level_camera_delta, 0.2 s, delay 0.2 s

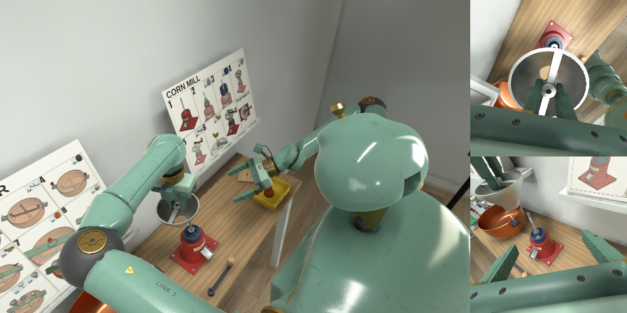R -1 686 637, -87 46 -15, -17 0 99, 109. L -161 637 509, -1 100 0, 97 1 -23, 22. Base. Camera 954, 0 66 75, 100 0 0

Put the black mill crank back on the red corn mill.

R504474513500497499500 L512501533500532500478 B500500500
